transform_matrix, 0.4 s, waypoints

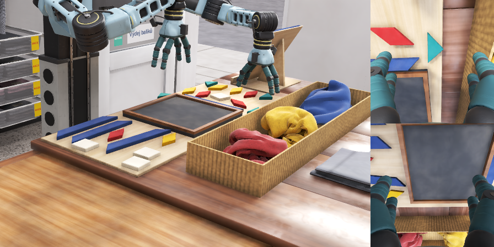R 410 -36 201, 0 0 -100, 0 100 0, 112, tips 19 -66 131, 19 65 131, -19 65 131, -19 -65 131. L 591 218 105, 0 0 -100, 100 -4 0, 112, tips 19 66 131, 19 -66 131, -19 -66 131, -19 66 131. Base. Camera 1428 -1368 594, -55 77 -34, 80 60 5
right matrix: -1.000 -0.002 -0.002 0.410 -0.002 1.000 -0.002 -0.036 0.002 -0.002 -1.000 0.201; gripper: 0.112; thumb: 0.019 -0.066 0.131; index: 0.019 0.065 0.131; middle: -0.019 0.065 0.131; ring: -0.019 -0.065 0.131
left matrix: 0.044 0.999 -0.005 0.591 0.999 -0.044 -0.001 0.218 -0.001 -0.005 -1.000 0.105; gripper: 0.112; thumb: 0.019 0.066 0.131; index: 0.019 -0.066 0.131; middle: -0.019 -0.066 0.131; ring: -0.019 0.066 0.131
base: 0.000 0.000 0.000

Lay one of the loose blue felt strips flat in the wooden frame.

right matrix: -0.949 -0.317 -0.001 0.398 -0.317 0.949 -0.002 -0.087 0.002 -0.002 -1.000 0.171; gripper: 0.078; thumb: 0.019 -0.045 0.131; index: 0.019 0.046 0.131; middle: -0.019 0.046 0.131; ring: -0.019 -0.046 0.131
left matrix: 0.044 0.999 -0.004 0.592 0.999 -0.044 -0.001 0.219 -0.001 -0.004 -1.000 0.088; gripper: 0.077; thumb: 0.019 0.045 0.130; index: 0.019 -0.046 0.131; middle: -0.019 -0.046 0.131; ring: -0.019 0.046 0.131
